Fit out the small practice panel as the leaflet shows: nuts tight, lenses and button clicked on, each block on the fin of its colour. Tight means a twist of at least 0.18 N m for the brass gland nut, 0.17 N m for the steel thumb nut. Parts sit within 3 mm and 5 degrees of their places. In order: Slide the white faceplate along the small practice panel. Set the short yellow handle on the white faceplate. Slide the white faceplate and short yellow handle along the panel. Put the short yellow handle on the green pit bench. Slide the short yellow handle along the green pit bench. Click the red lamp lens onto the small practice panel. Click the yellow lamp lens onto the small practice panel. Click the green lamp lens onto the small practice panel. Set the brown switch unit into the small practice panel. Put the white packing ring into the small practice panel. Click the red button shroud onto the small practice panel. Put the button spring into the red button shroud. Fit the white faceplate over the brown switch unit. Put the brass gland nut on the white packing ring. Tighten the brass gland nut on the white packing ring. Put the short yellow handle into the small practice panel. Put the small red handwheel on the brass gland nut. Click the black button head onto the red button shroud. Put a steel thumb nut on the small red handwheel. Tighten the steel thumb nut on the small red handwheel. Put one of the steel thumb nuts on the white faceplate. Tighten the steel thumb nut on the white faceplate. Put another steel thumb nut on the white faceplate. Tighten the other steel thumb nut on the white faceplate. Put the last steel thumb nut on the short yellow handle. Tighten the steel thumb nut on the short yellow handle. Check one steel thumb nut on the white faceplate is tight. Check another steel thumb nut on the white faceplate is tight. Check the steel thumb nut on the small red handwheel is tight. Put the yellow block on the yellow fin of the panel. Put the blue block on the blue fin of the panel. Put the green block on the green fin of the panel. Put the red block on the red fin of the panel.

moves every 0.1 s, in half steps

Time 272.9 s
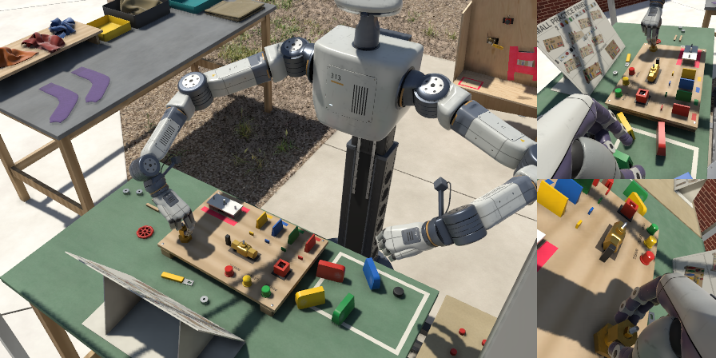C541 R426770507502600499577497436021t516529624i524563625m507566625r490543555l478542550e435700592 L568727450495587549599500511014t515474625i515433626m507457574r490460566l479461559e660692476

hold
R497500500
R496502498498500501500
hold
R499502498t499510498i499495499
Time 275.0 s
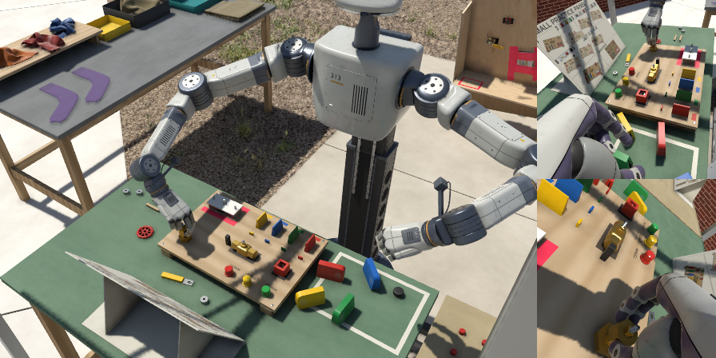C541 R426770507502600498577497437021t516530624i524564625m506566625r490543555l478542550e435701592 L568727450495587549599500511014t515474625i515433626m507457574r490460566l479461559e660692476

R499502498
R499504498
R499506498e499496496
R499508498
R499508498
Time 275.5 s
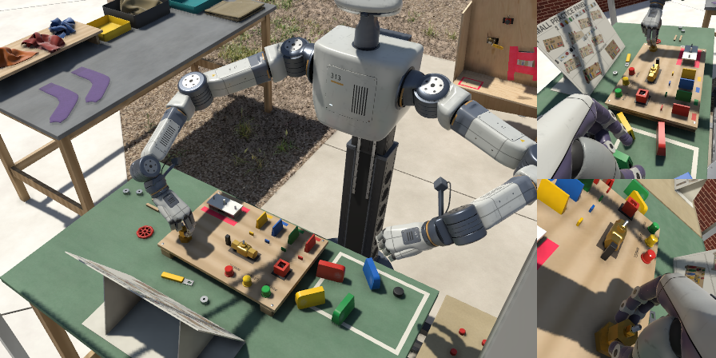C541 R426771507502600498577497436021t516530624i524564625m506566625r490543555l478542550e435700591 L568727450495587549599500511014t515474625i515433626m507457574r490460566l479461559e660692476

R499506498
R498504497
R498502497
Rt497510497
hold
hold
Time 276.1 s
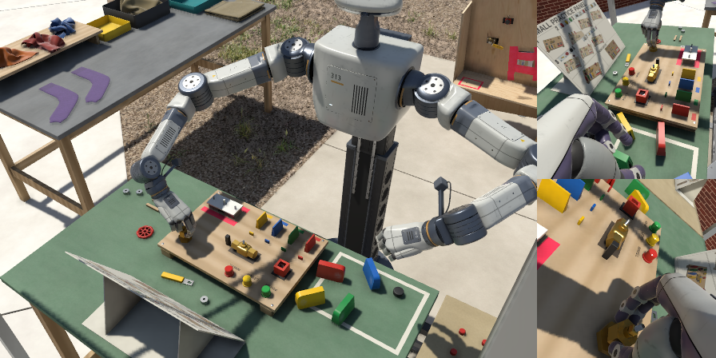C541 R426772507502600498577497437021t516529624i524564625m506566625r490543555l478542550e435701591 L568727450495587549599500511014t515474625i515433626m507457574r490460566l479461559e660692476

R498502497500540500500
R499502496500580500500
R500500497498592501500e484468575
R499500496498580501500
R498500497498572501500e490452530
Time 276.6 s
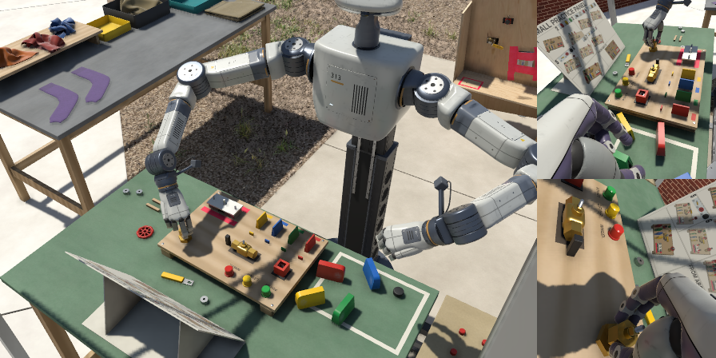C541 R427772507500600498535498406021t515529624i524563625m506566625r490543555l478542550e433696603 L568727451495587549599500511014t515474625i515433626m507457574r490460566l479461559e660692476

R498500497497564500500i500496499
R498500497497556500500
R498502497499550498500e496462495
R499502498500548500500t500512497
R499502498500550500500
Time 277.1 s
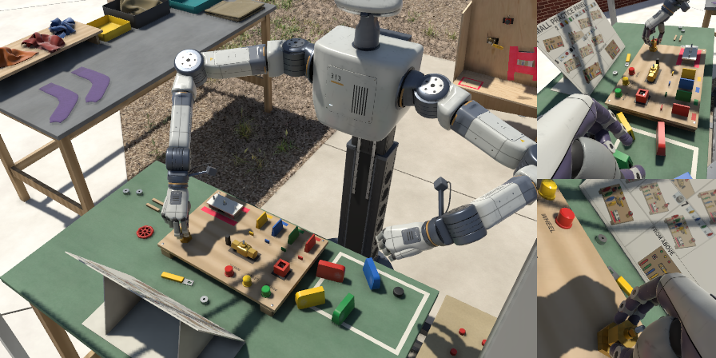C541 R427772507500600498488498401021t514528624i524562625m506566625r490543555l478542550e432686604 L568727450495587549599500511014t515474625i515433626m507457574r490460566l479461559e660693476

R499502498500558500500
R498502497500564500500
R498500497498572501500
R498500497498586501500e506528468
R496500495500600500500
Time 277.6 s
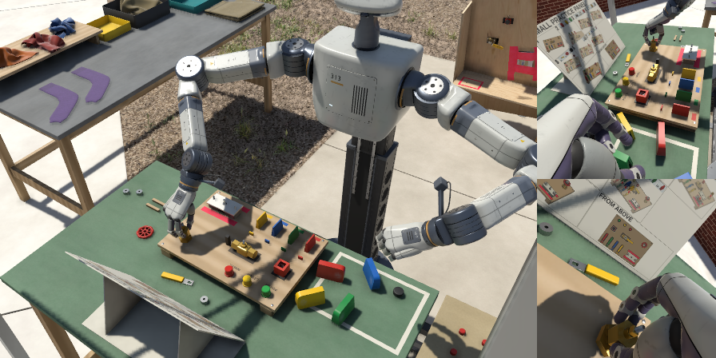C541 R427772506498600498436497423021t514528624i524562625m506566625r490543555l478542550e432692602 L568727450495587549599500511014t515474625i515433626m507457574r490460566l479461559e660692476

R496500495500606500500
R495500496500610500500e519526413
R496500498500608500500t502513497i499498500
R496500498501610502500
R496502498503608500500e537528407
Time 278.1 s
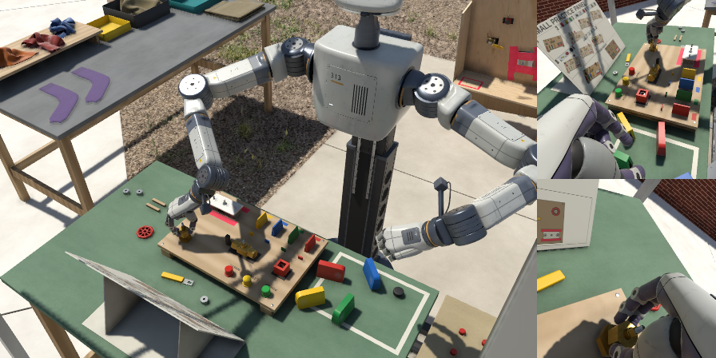C541 R427772506497600499400497505021t514528624i524562625m506565625r490543555l478542550e437699583 L568727450495587549599500511014t515474625i515433626m507457574r490460566l479461559e659692476

R496502498502598499500
R499500498502564499500
hold
hold
R500502500500500500500
